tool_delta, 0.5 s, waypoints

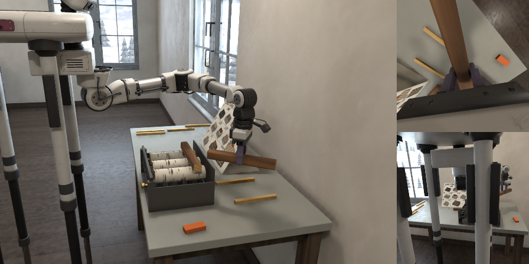R 164 457 1058, 0 100 0, -36 0 -93, 31. Base. Camera 1424, 1 32 95, 100 -2 0

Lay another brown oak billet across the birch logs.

R491498500500500505488 B500500500
